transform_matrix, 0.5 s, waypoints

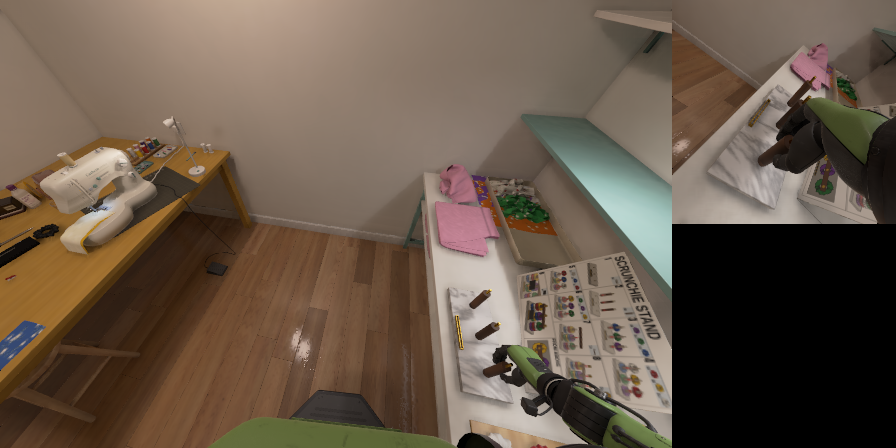R 282 -433 868, -1 1 -100, 100 -8 -1, 21, tips 15 29 124, 24 65 126, 6 65 125, -10 40 66. Base. Head 5 48. Camera 128 6 1582, 67 6 -74, 9 -100 0
matrix: 0.084 0.996 -0.008 0.282 0.996 -0.084 0.006 -0.433 0.006 -0.008 -1.000 0.868; gripper: 0.021; thumb: 0.015 0.029 0.124; index: 0.024 0.065 0.126; middle: 0.006 0.065 0.125; ring: -0.010 0.040 0.066
base: 0.000 0.000 0.000
head: 0.086 0.837

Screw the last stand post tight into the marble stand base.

matrix: 0.439 0.898 -0.004 0.282 0.898 -0.439 0.004 -0.432 0.002 -0.006 -1.000 0.868; gripper: 0.000; thumb: 0.018 0.058 0.113; index: 0.021 0.050 0.121; middle: 0.005 0.050 0.119; ring: -0.010 0.040 0.062
head: 0.087 0.840
